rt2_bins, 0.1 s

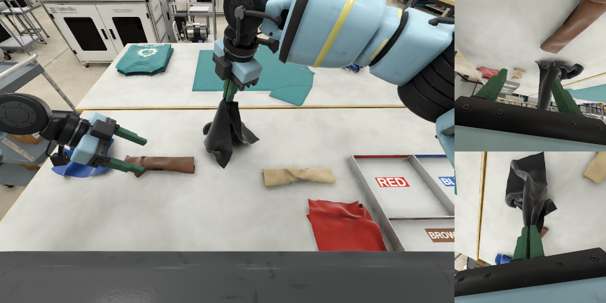R 570 -3 1078, 18 16 -97, -77 -58 -25, 3. L 433 224 999, 12 -66 -74, 98 18 0, 80. Base. Head 0 52. Camera 162 0 1359, 62 0 -79, 0 -100 0

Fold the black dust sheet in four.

0 125 128 140 128 125 130 242 128 128 128 128 128 128 70 128 128 128 128 128
